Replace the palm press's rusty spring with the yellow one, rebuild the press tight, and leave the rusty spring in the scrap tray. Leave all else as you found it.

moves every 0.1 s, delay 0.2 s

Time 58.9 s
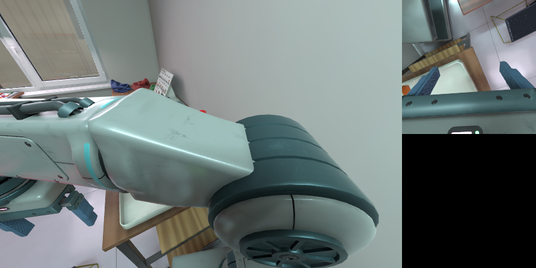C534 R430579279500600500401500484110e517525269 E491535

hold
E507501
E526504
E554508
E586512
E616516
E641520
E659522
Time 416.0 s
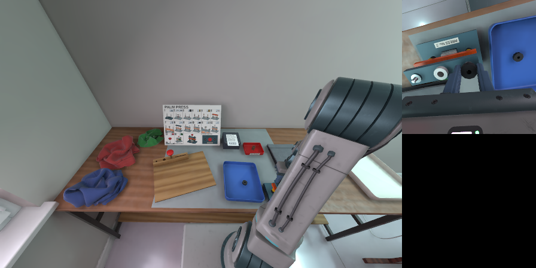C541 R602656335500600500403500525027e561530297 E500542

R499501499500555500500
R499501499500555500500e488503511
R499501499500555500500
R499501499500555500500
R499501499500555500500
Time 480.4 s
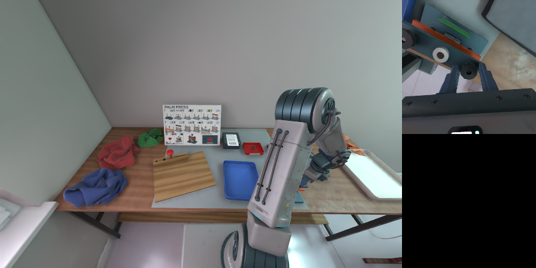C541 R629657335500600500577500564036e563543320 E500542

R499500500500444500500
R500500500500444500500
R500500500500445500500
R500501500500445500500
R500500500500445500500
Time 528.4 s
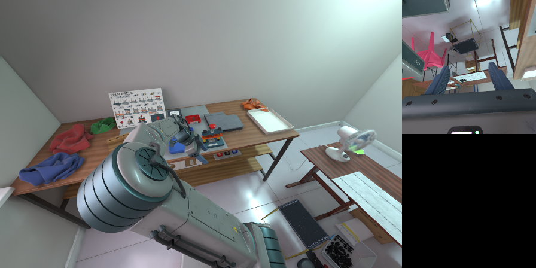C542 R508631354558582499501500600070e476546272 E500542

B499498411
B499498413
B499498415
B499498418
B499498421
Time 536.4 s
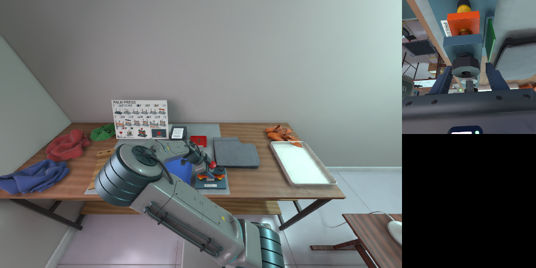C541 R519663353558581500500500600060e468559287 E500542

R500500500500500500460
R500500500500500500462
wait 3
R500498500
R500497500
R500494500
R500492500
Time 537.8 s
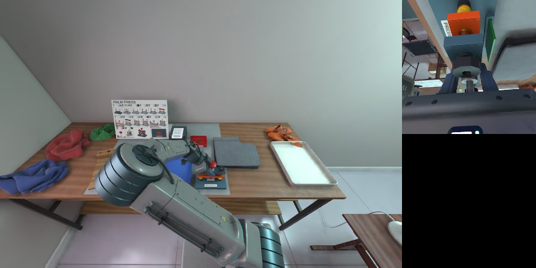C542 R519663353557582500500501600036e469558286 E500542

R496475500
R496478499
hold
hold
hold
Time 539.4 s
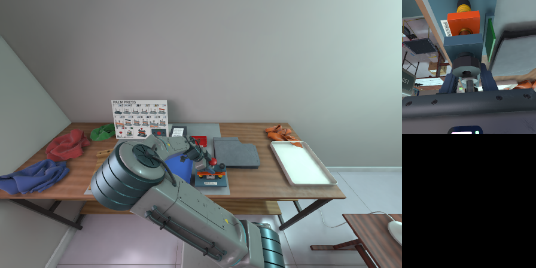C542 R519656352558582500500501600036e471555283 E500542

R497476499
R497476500501500499500
R499477499
R499480499
R499485498
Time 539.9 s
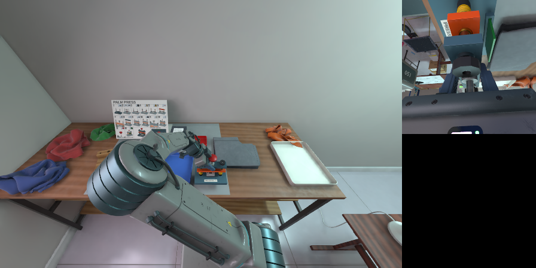C542 R518648353558582500500500600036e473551280 E500542

R499489499
hold
hold
hold
hold
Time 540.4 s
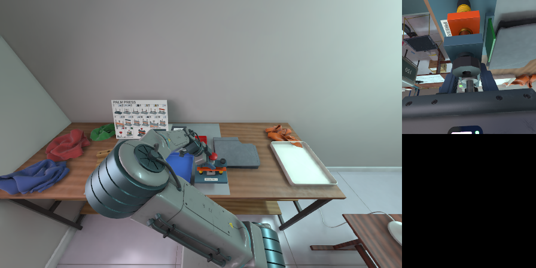C542 R519646353558582500500500600036e474550279 E500542

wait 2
B501500500
B502500500
B503500500
hold
B503500499
B503500499
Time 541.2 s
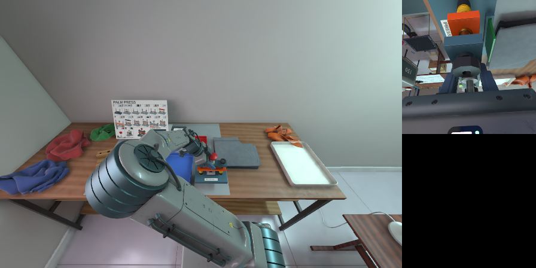C542 R519646353558582500500500600036e474550279 E500542

B504500500
B504500500
B505500500
B505500500
B505500500
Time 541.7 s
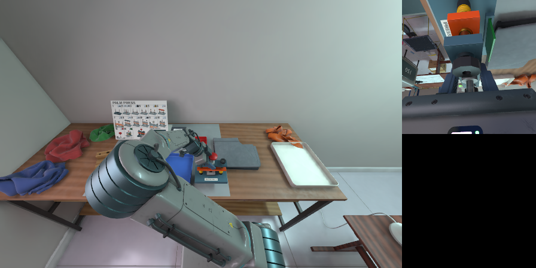C542 R519646353558582500500500600036e474550279 E500542

B505500500
B505500500
B505500500
B506500500
B506500500
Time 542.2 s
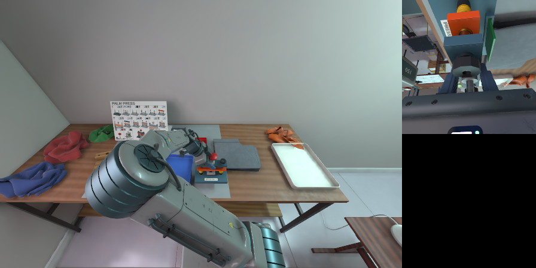C542 R519646353558582500500500600036e474550279 E500542

B506500500
B505500500
B506500500
B506500500
B506500500
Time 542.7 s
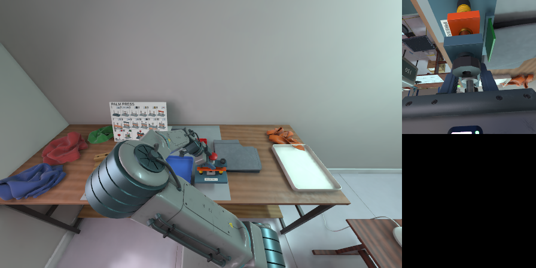C542 R519646353558582500500500600036e474550279 E500542

B505500499
B505500500
B505500500
B505500500
B505500500
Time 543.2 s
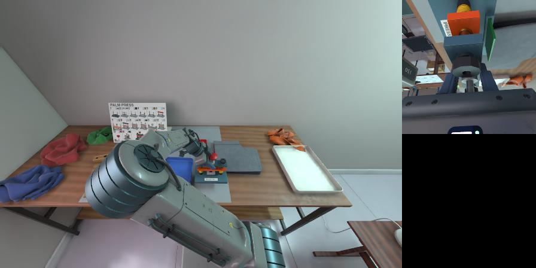C542 R519646353558582500500500600036e474550279 E500542

B504500500
B504500500
B503500500
B503500500
B503500500
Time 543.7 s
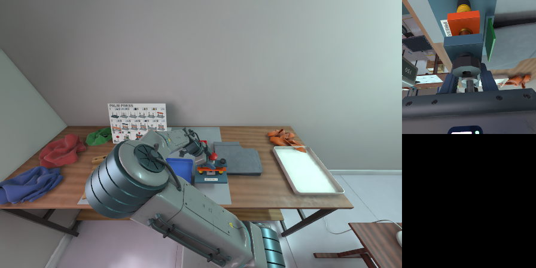C542 R519646353558582500500500600036e474550279 E500542

hold
B502500500
hold
B501500500
hold
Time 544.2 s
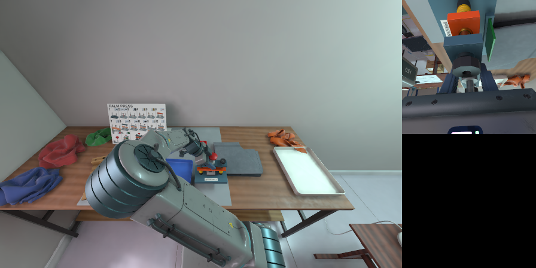C542 R519646353558582500500500600036e474550279 E500542

hold
B501500500
hold
B502500500
hold
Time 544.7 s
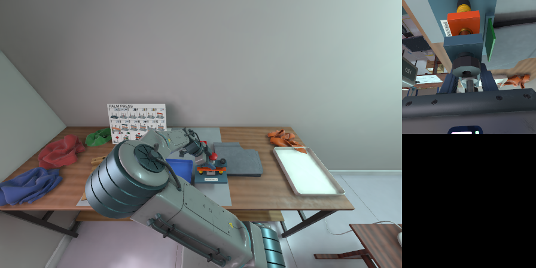C542 R519646353558582500500500600036e474550279 E500542

B502500500
B503500500
B504500500
B504500500
B504500500
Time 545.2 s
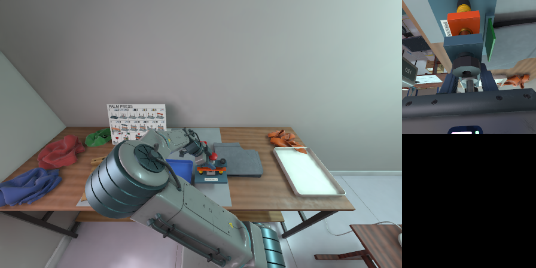C542 R519646353558582500500500600036e474550279 E500542

B504500500
B504500500
B505500500
B505500500
B506500500
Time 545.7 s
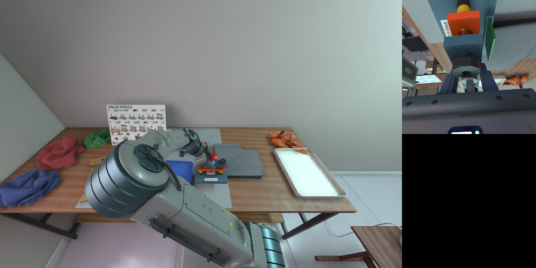C542 R519646353558582500500500600036e474550279 E500542

B505500500
B506500500
B506500500
B506500500
B505500500
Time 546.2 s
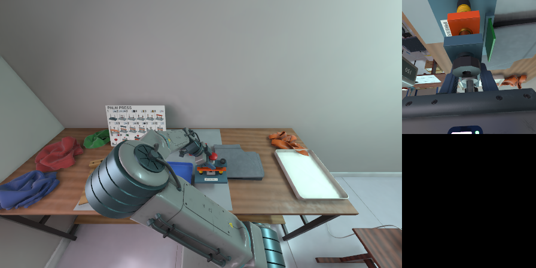C542 R519646353558582500500500600036e474550279 E500542

B506500500
B506500500
B506500500
B505500500
B505500500
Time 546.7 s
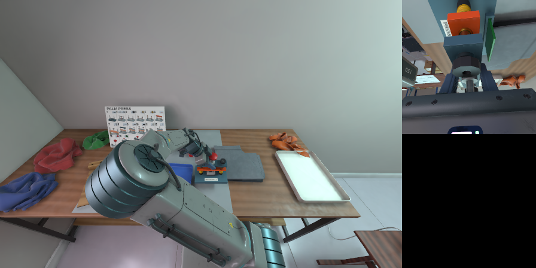C542 R519646353558582500500500600036e474550279 E500542

B505500500
B505500500
B505500500
B504500500
B504500500
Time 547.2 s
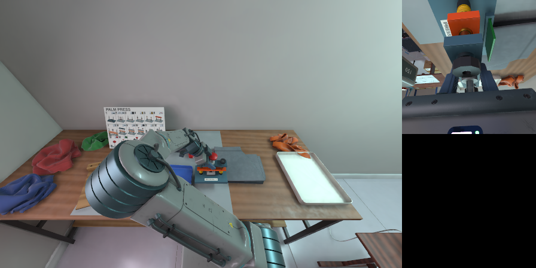C542 R519646353558582500500500600036e474550279 E500542

B503500500
B503500500
B503500500
hold
B502500500
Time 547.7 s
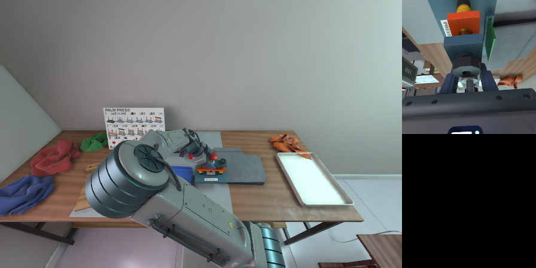C542 R519646353558582500500500600036e474550279 E500542

hold
hold
hold
B501500500
B502500500
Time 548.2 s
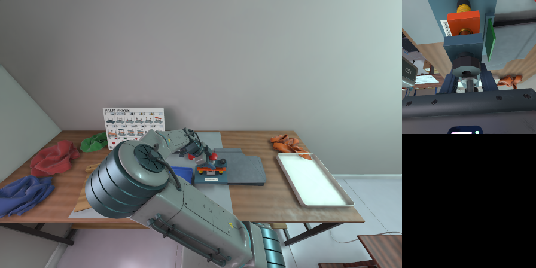C542 R519646353558582500500500600036e474550279 E500542

B504500500
B504500500
B505500500
B504500500
B504500500
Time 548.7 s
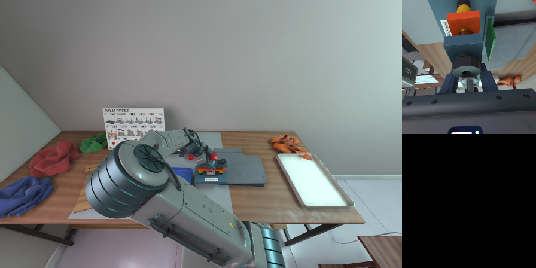C542 R519646353558582500500500600036e474550279 E500542

hold
hold
hold
R504491504
R510491511
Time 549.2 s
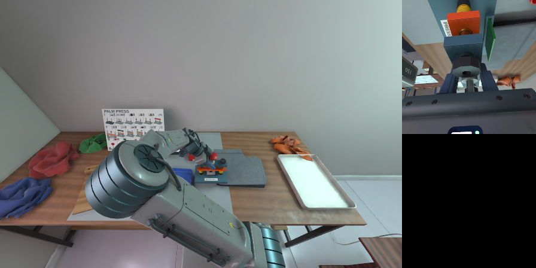C542 R519646353558582500500500600036e474550279 E500542

R517491518
R520491521
R521490521
R521490521
R520491521501501500500
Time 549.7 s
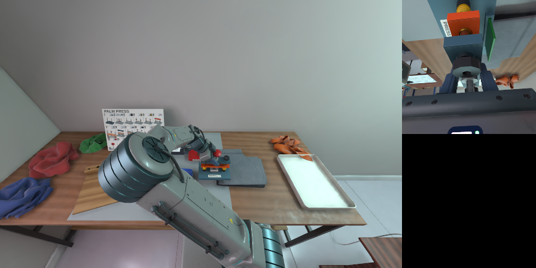C542 R525646359558582500500500600036e475551286 E500542

R520491521
R520490521
R521489521
R521490521
R521490521
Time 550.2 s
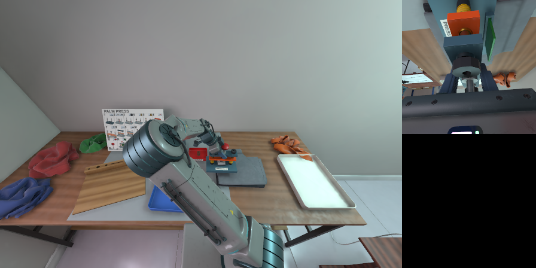C542 R536646370558582500501500600036e479553298 E500542

R520490521500501499500
R521490521
R520491521
R520490522
R520490521
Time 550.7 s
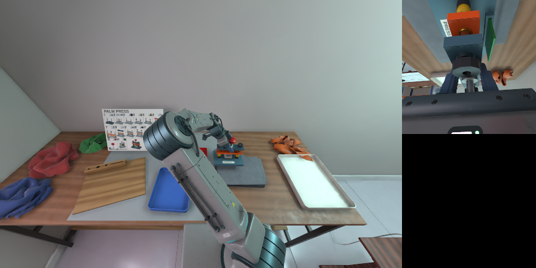C542 R548646382558582498502501600036e484556310 E500542

R520490520
R520491520
R521490521
R521489521
R520489520501501500500
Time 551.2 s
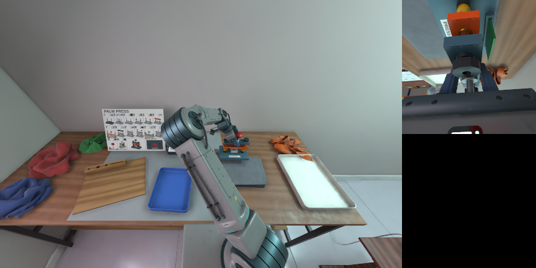C542 R559646393558582498502501600036e491560322 E500542

R519488520
R519489520
R520489521
R520490521
R520489521501500499500
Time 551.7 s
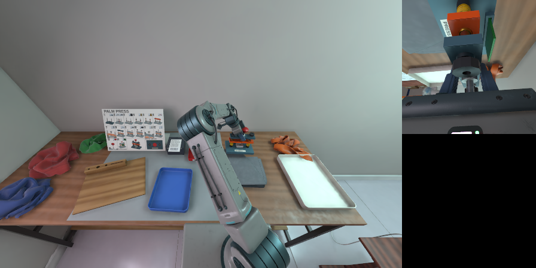C542 R570646405557582498503501600036e500565332 E500542

R519489521
R518489521501500499500
R518489521
R520490522
R521490522501500499500
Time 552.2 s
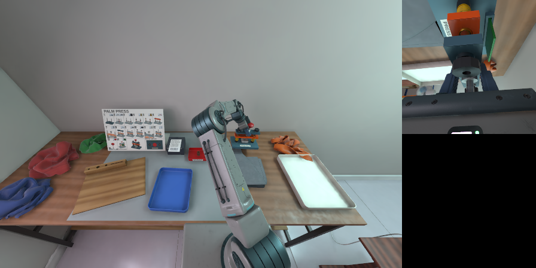C542 R581646416557582498503501600036e510571341 E500542

R521489522
R519488522
R519488522
R520488521
R521488521
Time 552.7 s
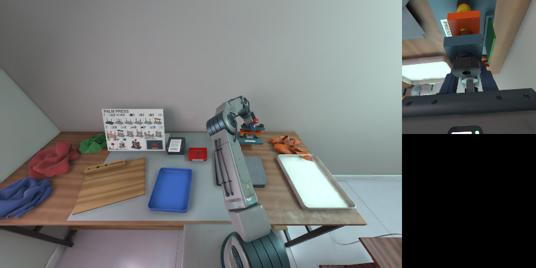C542 R592647427557582497504501600036e523581349 E500542

R519490520501500499500
R513497515
R506505510
R500511504
R497513501
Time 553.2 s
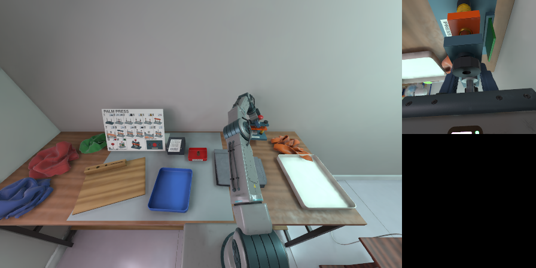C542 R603648438557582497504501600036e541594355 E500542

R496510499
R497504498
R497496498501500499500
hold
hold
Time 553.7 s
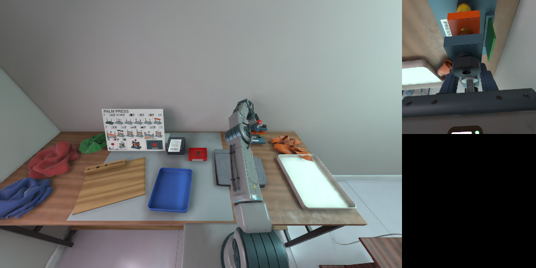C542 R604659439557582497504501600036e543601357 E500542

hold
hold
R497487498
R496485498
R496484498
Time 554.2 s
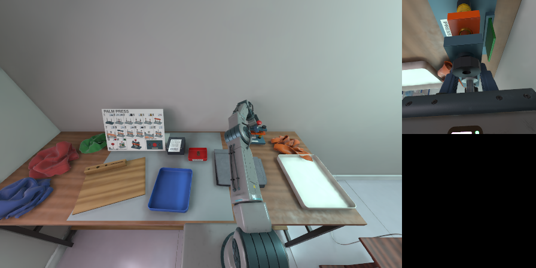C542 R604660439558582497504500600036e542601357 E500542

R496484499
hold
hold
hold
hold
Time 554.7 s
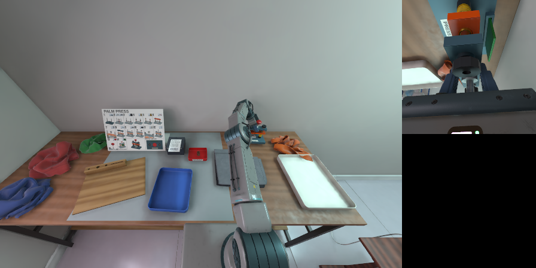C542 R603659439558582498504500600036e542601357 E500542

R497490498
R497493498
R497495498
R497495498
R497494498
R497493498
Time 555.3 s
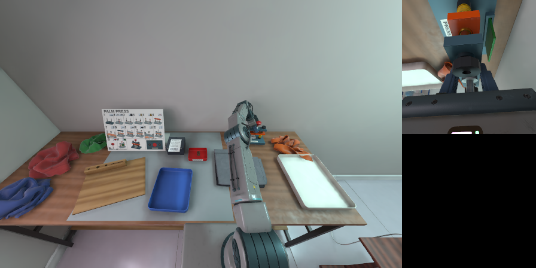C542 R604661439558582497504500600036e542601357 E500542

R497492498
R498490498
R498491498
R498492497
R498493497
